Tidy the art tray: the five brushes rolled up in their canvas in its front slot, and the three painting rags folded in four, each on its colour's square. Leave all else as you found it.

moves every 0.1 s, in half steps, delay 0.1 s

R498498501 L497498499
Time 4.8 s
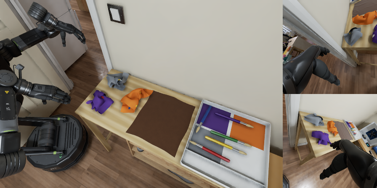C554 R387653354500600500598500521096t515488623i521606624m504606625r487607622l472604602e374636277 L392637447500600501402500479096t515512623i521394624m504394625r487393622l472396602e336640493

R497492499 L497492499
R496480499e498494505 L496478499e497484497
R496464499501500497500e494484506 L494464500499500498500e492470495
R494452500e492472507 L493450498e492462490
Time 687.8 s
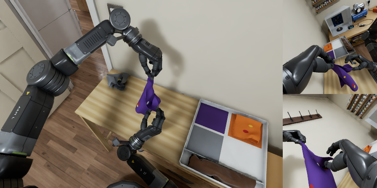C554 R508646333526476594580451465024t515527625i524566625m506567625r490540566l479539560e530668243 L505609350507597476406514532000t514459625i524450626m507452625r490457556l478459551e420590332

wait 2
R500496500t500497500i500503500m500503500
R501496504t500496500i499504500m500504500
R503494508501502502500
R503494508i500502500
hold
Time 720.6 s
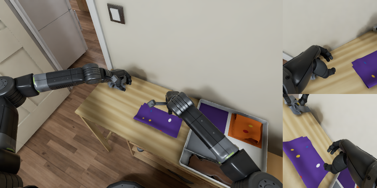C554 R526662345500600500502500600041t515519624i524575625m506575625r490540566l479539560e567614252 L472656376526596495452509413029t515475624i523431625m507431625r490460566l479461560e374603328

R465510508500468500500 L483496506
R467510508500468500500 L483496506
R466510506501470502500 L483496506
R465510508501470502500e483504517 L484498508501498502500
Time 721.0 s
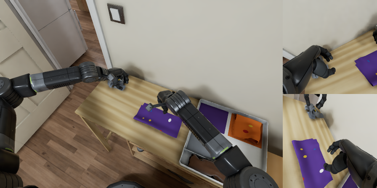C554 R519665347500600500478500598041t515519624i524575625m506575625r490540566l479539560e564616256 L469655378525597496452509413029t515475624i523431625m507431625r490460566l479461560e372603327

R465510510502468499500 L484498508
R465512510502468499500 L485498505503500501500
R465516510500468500500 L485496505e492492496
R467518510500468500500 L485496505501500502500
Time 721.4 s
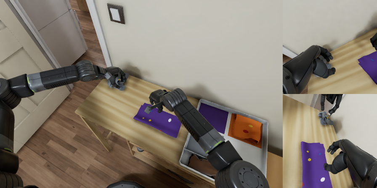C554 R511668350500600500456500590041t515519624i524575625m506575625r490540566l479539560e559618260 L465655380525597496453509412029t515475624i523431625m507431625r490460566l479461560e370603326

R470516511500470500500 L486496507
R468518512499468498500 L485498505501500502500
R467518510499468498500 L483498506
R467518510500468500500 L484496508
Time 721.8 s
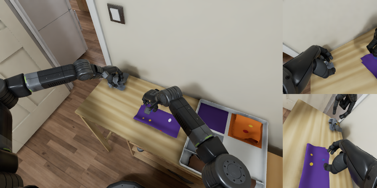C554 R504672353501600500436501577041t515519624i524575625m506575625r490540566l479539560e552621265 L461655382524597497452509412029t515475624i523431625m507431625r490460566l479461560e369602325

R472518510499470498500 L484496508501500502500
R471516513499470498500 L485496505
R470518511500470500500 L485496505
R471522508500474500500e444496527 L487498505
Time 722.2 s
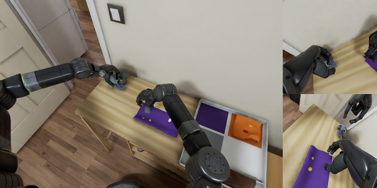C554 R497676356502600499420502560041t515519624i524575625m506575625r490540566l479539560e541624271 L457655384523597497452508412029t515475624i523431625m507431625r490460566l479461560e367602325

R479526506499478498500e447492523 L487498505501500502500
R489522504e462498514 L491498503
R497520499 L494498500
R502512495
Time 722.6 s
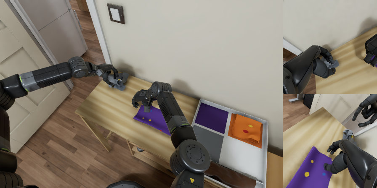C554 R492682358502600498412503547041t515519624i524575625m506575625r490540566l479539560e531623275 L454656386522598497452508413029t515475624i523431625m507431625r490460566l479461560e366602324

hold
hold
hold
R499504498503498503500
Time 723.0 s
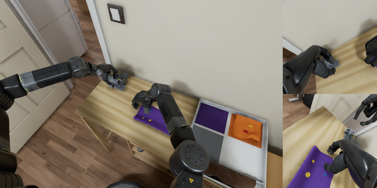C554 R492684358502600499412503547041t515519624i524575625m506575625r490540566l479539560e531624275 L454656386522598497452508413029t515475624i523431625m507431625r490460566l479461560e365602324

R501508497505498507500
R503510497503500508500
R501506497502500506500 L501496497
R499504496503500503500
